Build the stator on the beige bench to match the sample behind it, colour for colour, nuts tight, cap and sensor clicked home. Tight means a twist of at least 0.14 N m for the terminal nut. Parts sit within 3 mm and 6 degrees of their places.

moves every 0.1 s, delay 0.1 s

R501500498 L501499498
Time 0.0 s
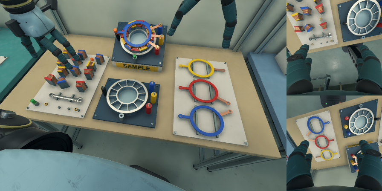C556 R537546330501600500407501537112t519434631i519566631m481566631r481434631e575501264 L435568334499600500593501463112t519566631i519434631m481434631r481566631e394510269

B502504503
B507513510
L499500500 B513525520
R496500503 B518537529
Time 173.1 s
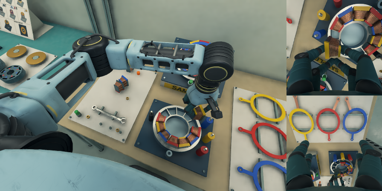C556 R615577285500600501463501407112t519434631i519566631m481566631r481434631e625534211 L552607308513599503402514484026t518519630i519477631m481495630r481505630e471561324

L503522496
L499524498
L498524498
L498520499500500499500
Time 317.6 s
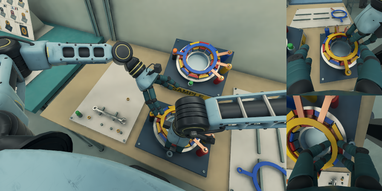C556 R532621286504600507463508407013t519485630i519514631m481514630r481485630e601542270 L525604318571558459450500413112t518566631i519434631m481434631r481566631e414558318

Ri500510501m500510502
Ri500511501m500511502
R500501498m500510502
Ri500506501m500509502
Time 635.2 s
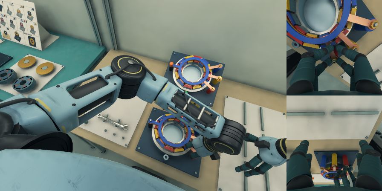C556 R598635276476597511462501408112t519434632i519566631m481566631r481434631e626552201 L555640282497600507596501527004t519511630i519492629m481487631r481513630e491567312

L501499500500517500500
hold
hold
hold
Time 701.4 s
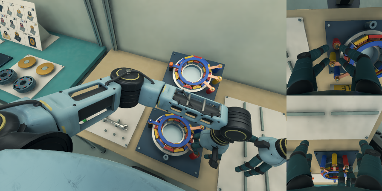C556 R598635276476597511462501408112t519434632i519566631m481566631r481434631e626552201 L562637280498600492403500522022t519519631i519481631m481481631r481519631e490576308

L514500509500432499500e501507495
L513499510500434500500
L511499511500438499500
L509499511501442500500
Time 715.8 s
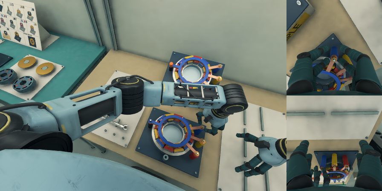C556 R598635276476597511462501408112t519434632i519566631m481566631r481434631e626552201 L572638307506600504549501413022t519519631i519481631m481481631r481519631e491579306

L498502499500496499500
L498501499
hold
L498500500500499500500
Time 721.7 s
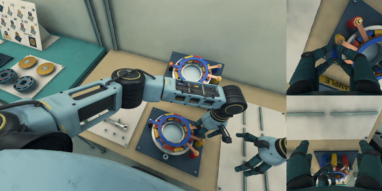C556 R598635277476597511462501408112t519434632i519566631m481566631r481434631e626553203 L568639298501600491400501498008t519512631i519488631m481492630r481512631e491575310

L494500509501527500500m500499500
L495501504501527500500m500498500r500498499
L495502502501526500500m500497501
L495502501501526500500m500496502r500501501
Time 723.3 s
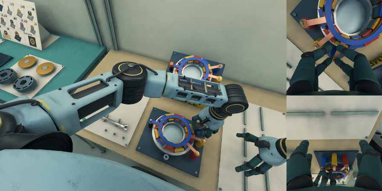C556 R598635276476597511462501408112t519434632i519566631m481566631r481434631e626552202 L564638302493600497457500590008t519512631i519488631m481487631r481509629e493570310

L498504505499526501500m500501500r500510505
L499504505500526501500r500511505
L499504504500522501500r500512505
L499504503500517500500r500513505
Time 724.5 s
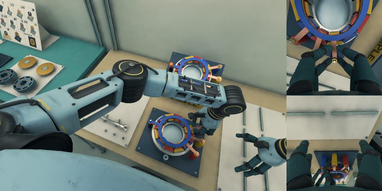C556 R598636276476597511462501408112t519434632i519566631m481566631r481434631e626553202 L563639303492600499495501600008t519512631i519488631m481487631r481515632e492569310

L499497499500497500500t500511500i500489500m500488500r500510499
L499494498500494500500m500487499r500512499
L499491498500492500500i500493500m500493500r500507500
L499491498500491500500r500502500
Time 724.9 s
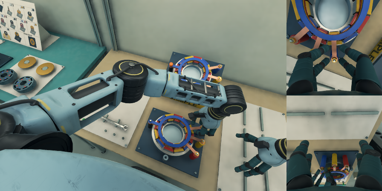C556 R598636276476597511462501408112t519434632i519566631m481566631r481434631e626553201 L563639303492600499492501600027t519522631i519479631m481477631r481523631e492569310

hold
L498496499m500501500
hold
hold
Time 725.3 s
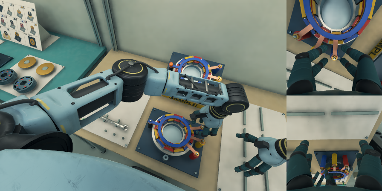C556 R598636276476597511462501408112t519434632i519566631m481566631r481434631e626553201 L563637303492600498485501599030t519523631i519477631m481476631r481523631e492568310

hold
L499498499500498500500
L498496499500496500500
L497493499500492499500
L495490500500488499500
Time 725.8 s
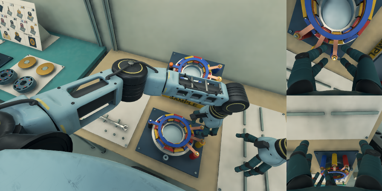C556 R598636276476597511462501408112t519434632i519566631m481566631r481434631e626553202 L563636303492600498483501598030t519523631i519477631m481477631r481523631e492568310

L493487500500484499500
L491485501500480499500
L489485501501478499500
L486487502501476500500
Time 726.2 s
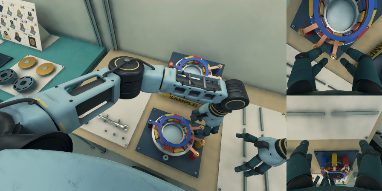C556 R598636276476597511462501408112t519434632i519566631m481566631r481434631e626553201 L561632303494600497466501594030t519523631i519477631m481477631r481523631e489568313

L483490502500474500500
L481492502500473500500
L476494503500471499500e476501515
L470495504501470499500
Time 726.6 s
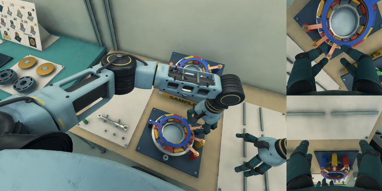C556 R598636276476597511462501408112t519434632i519566631m481566631r481434631e626553201 L557629304495600496441501581030t519523631i519477631m481477631r481523631e483568317

L463496505501468499500
L456497505500467500500
L451498505500466500500
L447497504500465500500
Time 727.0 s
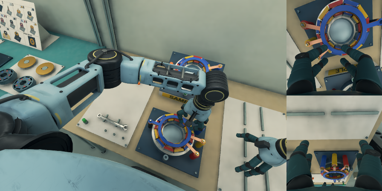C556 R598635276476597511462501408112t519434632i519566631m481566631r481434631e626552201 L548628305498600496420501560030t519523631i519477631m481477631r481523631e474568321

L444498504500464500500
L442498503500464500500
L441499504501464501500e442501504
L441499504501464501500e442499500
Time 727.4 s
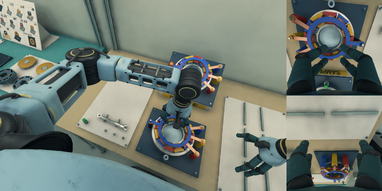C556 R598635276476597511462501408112t519434632i519566631m481566631r481434631e626552201 L530627307501600496402502521030t519523631i519477631m481477631r481523631e452570325

L443501505501465501500e443498497
L445502505500465501500e444498493
L444504505500465501500
L442507506501465501500
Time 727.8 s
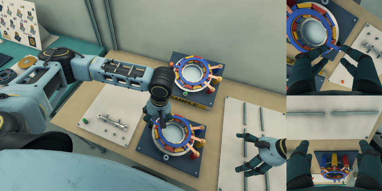C556 R598635276476597511462501408112t519434632i519566631m481566631r481434631e626552201 L513627309502600498401502483030t519523631i519477631m481477631r481523631e434570324

L440510506501464501500
L439514506501464502500
L440517505501464502500
L443519505501465502500
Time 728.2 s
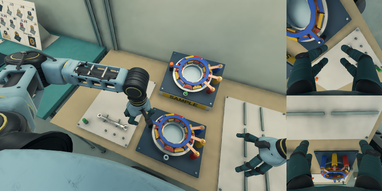C556 R598635276476597511462501408112t519434632i519566631m481566631r481434631e626552201 L497630311502600499413502451030t519523631i519477631m481477631r481523631e420569319

L449520504501468502500
L456520504501472501500
L465519503500477501500
L473518502500480501500
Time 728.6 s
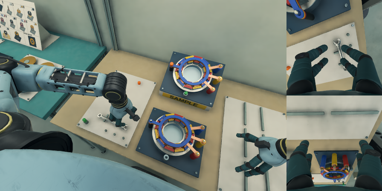C556 R598635276476597511462501408112t519434632i519566631m481566631r481434631e626552201 L479637313501600501438501422030t519523631i519477631m481477631r481523631e403565308

L479518502500483501500
L483519501500485501500
L486518501501488500500
L489517501501491500500
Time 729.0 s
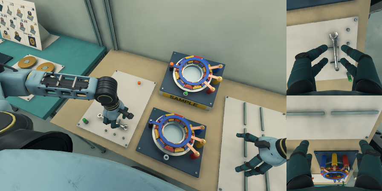C556 R598635276476597511462501408112t519434632i519566631m481566631r481434631e626552201 L473642314500600500453500411030t519523631i519477631m481477631r481523631e400565304

L493515500500493500500
L495513500
L498510500500497500500
hold
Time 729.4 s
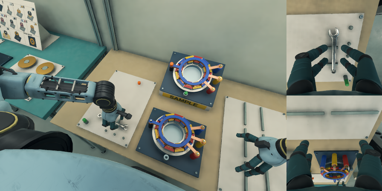C556 R598635276476597511462501408112t519434632i519566631m481566631r481434631e626552201 L471647314499600500460500408030t519523631i519477631m481477631r481523631e399565304

L499504500
hold
hold
hold
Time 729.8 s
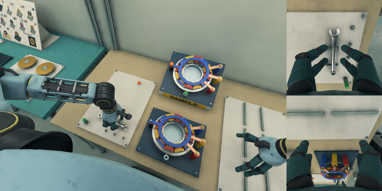C556 R598635276476597511462501408112t519434632i519566631m481566631r481434631e626552201 L470649315499600501461500408030t519523631i519477631m481477631r481523631e399566304

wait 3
L501499499
hold
hold
L500500499
hold
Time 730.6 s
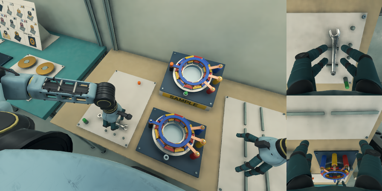C556 R598635276476597511462501408112t519434632i519566631m481566631r481434631e626552201 L471649315499600501461500408030t519523631i519477631m481477631r481523631e400566304

L499500499
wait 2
L499501499500501500500
L499503499
L499505499500503500500
L499507499500503500500
L499510498500504500500
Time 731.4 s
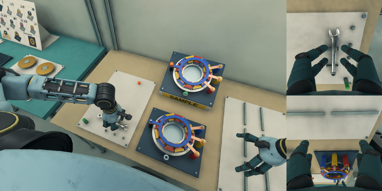C556 R598635276476597511462501408112t519434632i519566631m481566631r481434631e626552201 L470650314499600501459500409030t519523631i519477631m481477631r481523631e400566304

L499512498
L500512499
L500511499
L500509499
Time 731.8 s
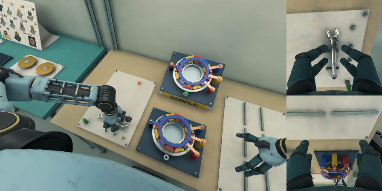C556 R598635276476597511462501408112t519434632i519566631m481566631r481434631e626552201 L470653314499600501457500410030t519523631i519477631m481477631r481523631e401568304

L499507499
L499505500
hold
L499502500
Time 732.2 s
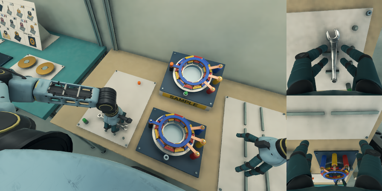C556 R598635276476597511462501408112t519434632i519566631m481566631r481434631e626552201 L470656314499600501457500410030t519523631i519477631m481477631r481523631e401569304

hold
hold
L499500499
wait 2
Lt500495500i500505500m500505500r500496500
hold
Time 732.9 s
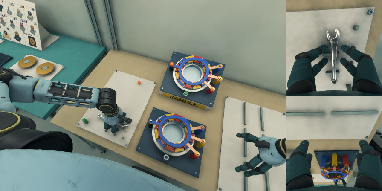C556 R598635276476597511462501408112t519434632i519566631m481566631r481434631e626552201 L470656314499600501457500410030t519523631i519477631m481477631r481523631e401569304

Lt500495500i500505500m500505500r500496500
Lt500495500i500505500m500505500r500496500
Lt500495500i500505500m500505500r500496500
Lt500495500i500505500m500505500r500496500
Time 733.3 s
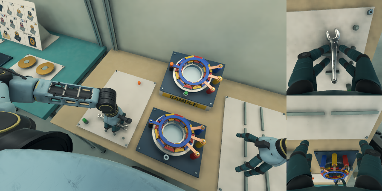C556 R598635276476597511462501408112t519434632i519566631m481566631r481434631e626552201 L470656314499600501457500410017t519516631i519483631m481483631r481518631e401569304

Lt500495500i500505500m500505500r500496500
Lt500499500i500501500m500505500r500496500
Lt500500499m500505500r500496500
Lt500498499i500503499m500501500r500500501
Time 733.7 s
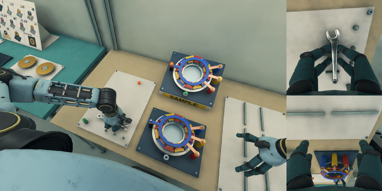C556 R598635276476597511462501408112t519434632i519566631m481566631r481434631e626552201 L470656314499600501457500410013t519514632i519485632m481487631r481515631e401569304

Lt500492497i500511496m500508496r500492497
Lt500486495i500519492m500517492r500484493
Lt500483493i500525488m500523488r500477488
Lm500521489r500479489
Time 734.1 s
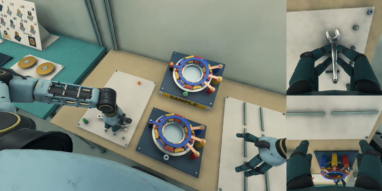C556 R598635276476597511462501408112t519434632i519566631m481566631r481434631e626552201 L470656314499600501457500410010t519512631i519486631m481489631r481513631e401569304

Lt500485493m500521489
Lr500480490
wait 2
L499498499
L499497499
L499496499
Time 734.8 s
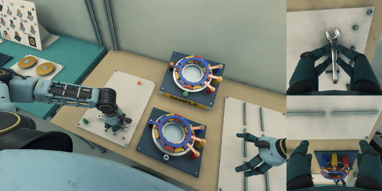C556 R598635276476597511462501408112t519434632i519566631m481566631r481434631e626552201 L470656314499600501457500410010t518512631i519486631m481488631r481513630e401569304

L499495499
L500494499
L500494500
L500494500
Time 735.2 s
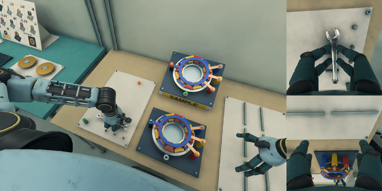C556 R598635276476597511462501408112t519434632i519566631m481566631r481434631e626552201 L470655314499600501457500410010t518512631i519486631m481488631r481513630e401568304

L500495500
L500496499
L499497499
L499498499
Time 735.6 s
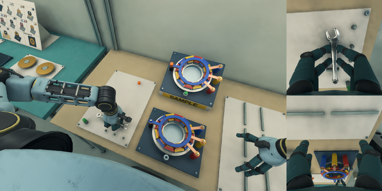C556 R598635276476597511462501408112t519434632i519566631m481566631r481434631e626552201 L470653314499600501457500410010t518512631i519486631m481488631r481513630e400568304

hold
hold
L499498499
L499496499500501500500
L499493499500502500500
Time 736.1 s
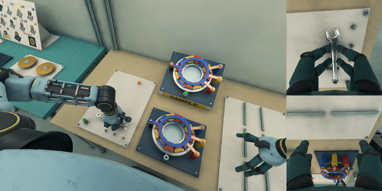C556 R598635276476597511462501408112t519434632i519566631m481566631r481434631e626552201 L470653314499600501457500410010t518512631i519486631m481488631r481513630e400568304

L500491499500504500500
L501488499500505500500
L501486499500506500500e499492502
L502485499500507500500
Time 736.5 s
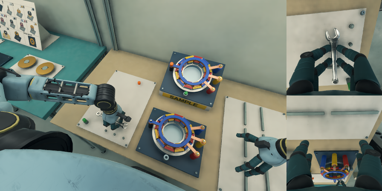C556 R598635276476597511462501408112t519434632i519566631m481566631r481434631e626552201 L470650314499600501453500412010t518512631i519486631m481488631r481513630e400567304

L502484498500509500500
L503484498500510500500
L503485497500510500500
L503486498500510500500
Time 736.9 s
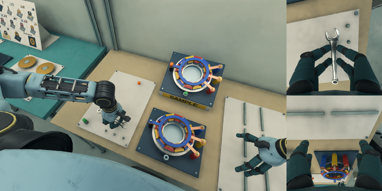C556 R598635276476597511462501408112t519434632i519566631m481566631r481434631e626552201 L471646314499600501445500416010t519512631i519486631m481488631r481513630e399565304

L504488498500511500500
L503489498500512500500
L504490497500513500500
L505490497500514500500
